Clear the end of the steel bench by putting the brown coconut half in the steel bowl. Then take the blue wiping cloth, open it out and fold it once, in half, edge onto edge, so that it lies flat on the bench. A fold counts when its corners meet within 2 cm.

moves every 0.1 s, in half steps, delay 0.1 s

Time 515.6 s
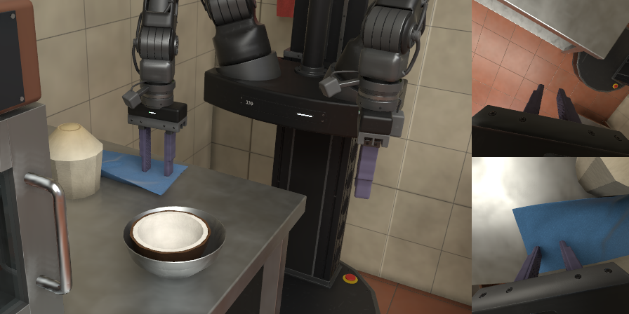C525 R466633510500600500405500531040e471495558 L558610457500600500519500598029e591490515

R582502467500510500500
R582502467499510498500
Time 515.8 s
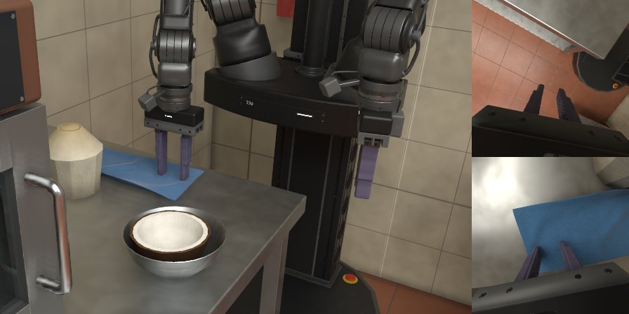C525 R475633507500600500407500536040e476495555 L558610457500600500519500598029e591490515

R580504464499510498500
R580502464500506500500
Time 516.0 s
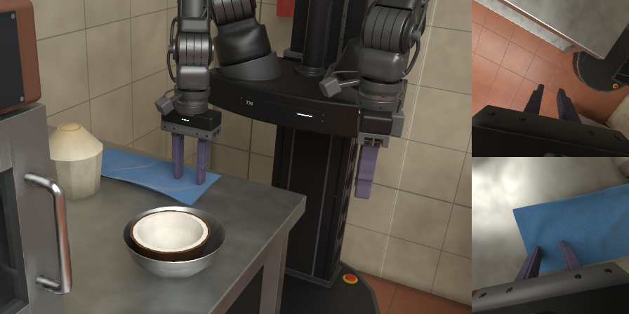C525 R484633503500600500408500540040e481496552 L558610457500600500519500598029e591490515

R582502462
R582502462500502500500
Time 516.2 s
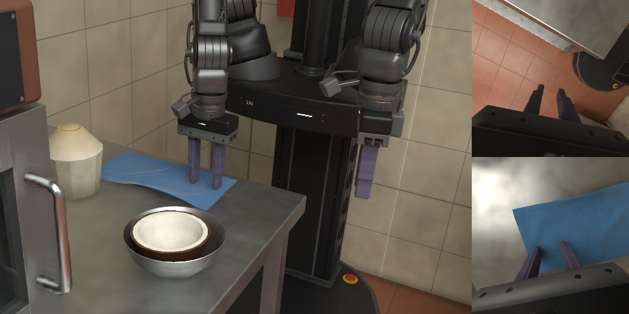C525 R493633499500600500409500542040e486497549 L558610457500600500519500598029e591490515

R580502464
R578504465
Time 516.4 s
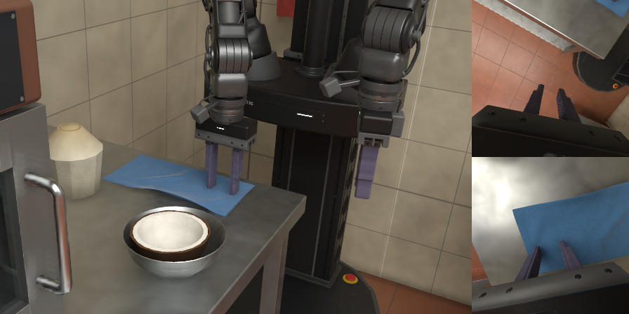C525 R501633494500600500410500543040e492499546 L559610457500600500519500598029e591490515

R575504467
R560502473
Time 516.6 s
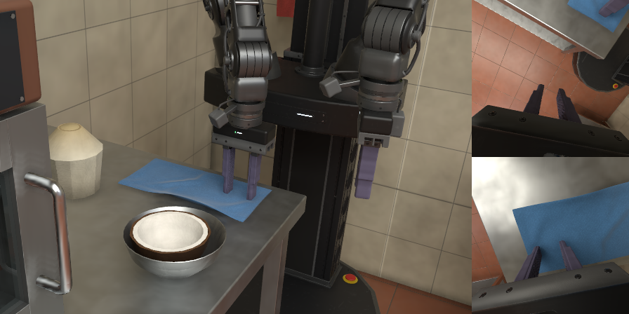C525 R510633490500600500410500543040e497501543 L559610457500600500519500598029e591490515

R543502481
R525504489
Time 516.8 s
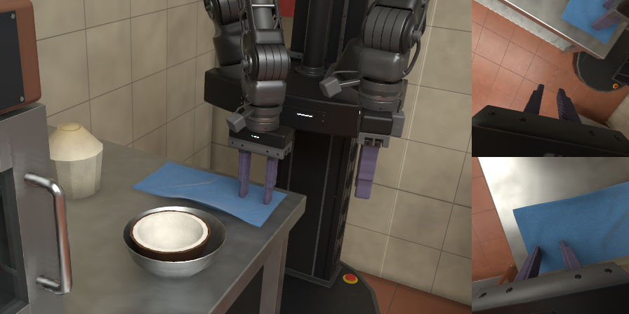C525 R517633487500600500410499543040e500502542 L559610457500600500519500598029e591490515

hold
hold
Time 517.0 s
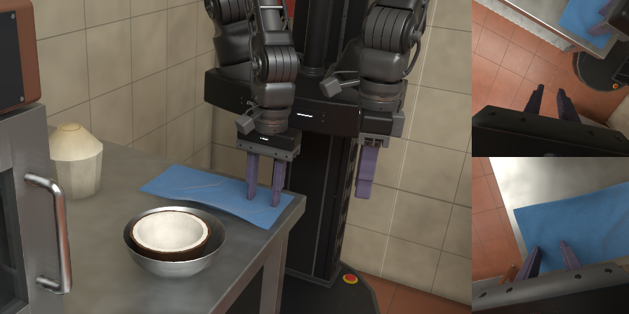C525 R519633485500600500410500543040e502503541 L559610457500600500519500598029e591490515

hold
R499484506
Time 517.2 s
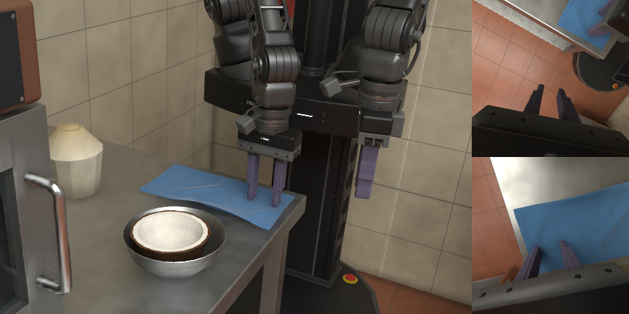C525 R520633485500600500410500543040e502503541 L559610457500600500519500598029e591490515

R494468509500496500490 L498500504500500500497
R480470517500480500487 L489502515500502500500
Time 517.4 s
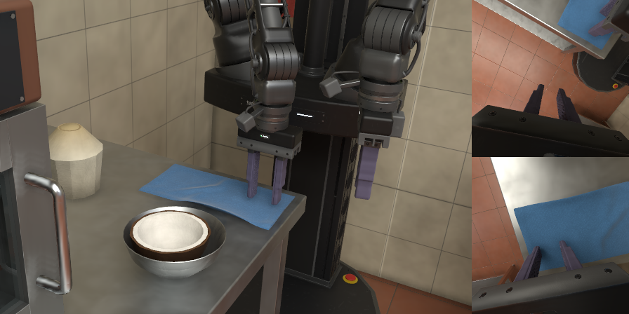C525 R519631486500600500410500543040e502503542 L559610457500600500519500598029e591490515

R466482528500462500500 L477506529500506500500
R456490535500450500500 L465512543500510500500
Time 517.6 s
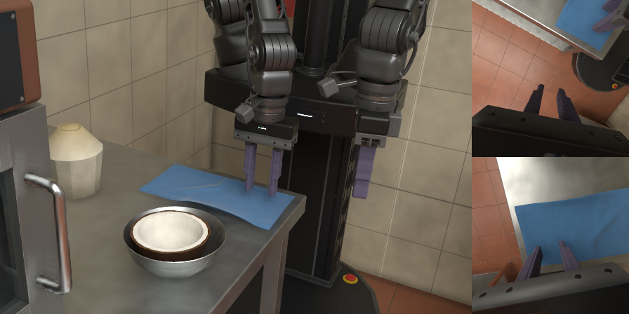C525 R517628488500600500406500533032e499500544 L557611459500600500520500598029e591489515

R451492538500446500500 L456518555500512500500
R450492540500446500500 L447522563498512501500
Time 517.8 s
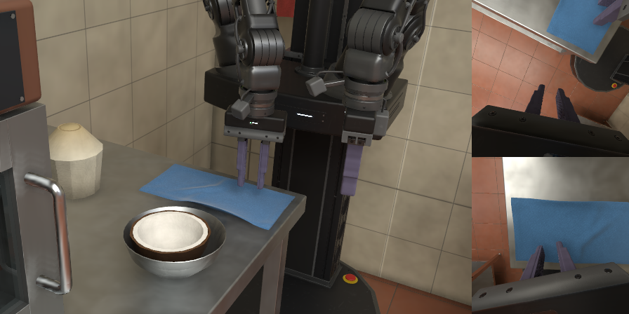C525 R512627492500600500401500513027e495498546 L553612464500600500524500597026e590489516

R448494541500446500500 L444524569498514501500
R448494541500446500500 L443524571500514500500
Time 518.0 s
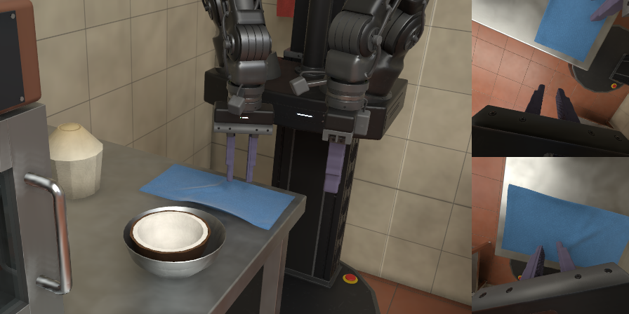C525 R506626496500600500400500492027e489496549 L546615471500600499529501596026e588489516

R450494540500446500500 L443524571500514500500
R450492540501444502500 L442524570500514500500
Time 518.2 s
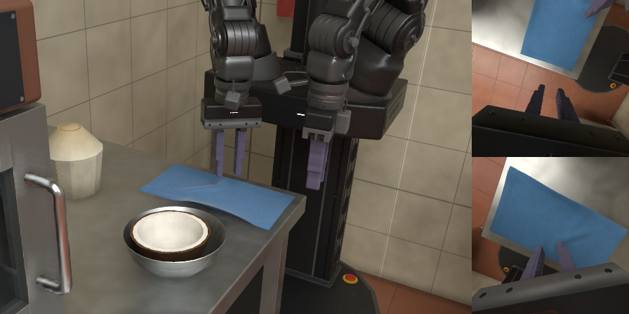C525 R500626500500600499404500471027e484494553 L540618478500600499534501594026e585488517

R450492540501444502500 L446526565500514500500
R450494540500446500500 L459532552500512500500
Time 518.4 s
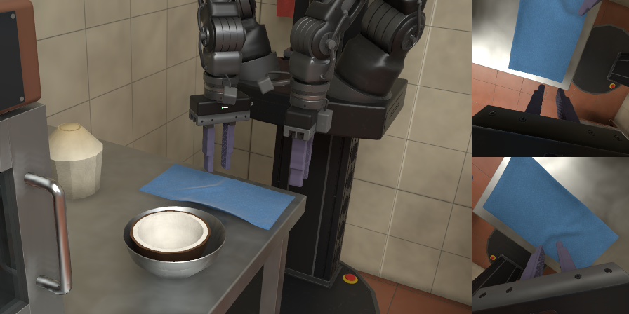C525 R494625504500600500413500451027e479493557 L534621486500600499539501592026e581489517

R450494540500446500500 L472536536501508502500
R453494537500446500500 L484538519
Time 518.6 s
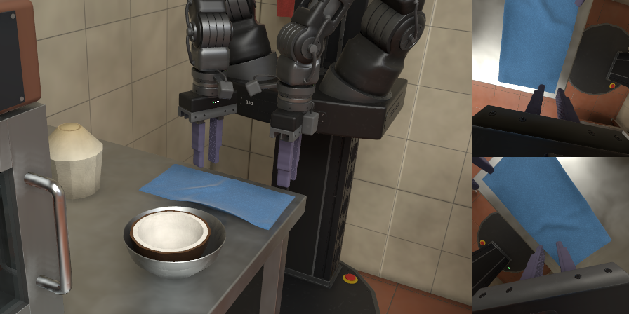C525 R489625509500600499425500434027e474492561 L529625491500600499543501590026e575489517

R454498536501448502500 L496534508
R464508532501458502500 L501518502
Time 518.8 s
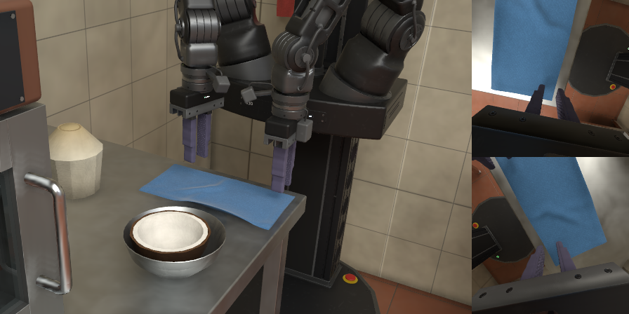C525 R483624513500600499440500420027e470491565 L528629492500600500544500590026e571491515

R473518525500470500500
R485528513500486500500
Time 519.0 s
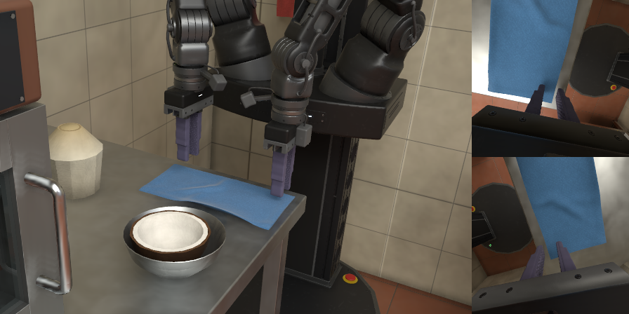C525 R479626516500600500453500412027e468491568 L528631492500600500544500590026e570492514

R495532504
R501520502
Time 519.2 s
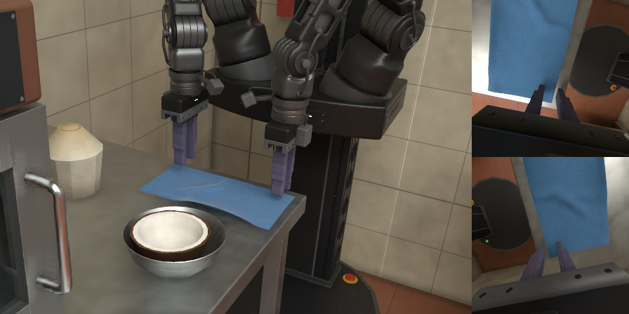C525 R478629517501600500456500410027e467493567 L528631492500600500544500590026e570492514

R503506500498500501500
R501500502
